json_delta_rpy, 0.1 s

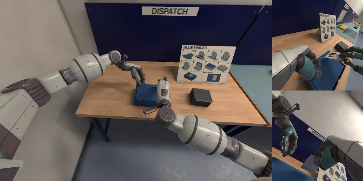R 608 -129 177, 82 -10 -57, 57 -6 82, 0, tips 22 49 152, 30 65 154, 5 66 154. L 665 -2 137, -56 -46 -69, -78 57 25, 13, tips 21 -42 153, 30 -75 154, 6 -74 155. Base. Camera 105 4 695, 65 3 -76, 5 -100 0

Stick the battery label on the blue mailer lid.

{"right": {"position": {"x": 1.5, "y": 13.6, "z": -0.7}}}
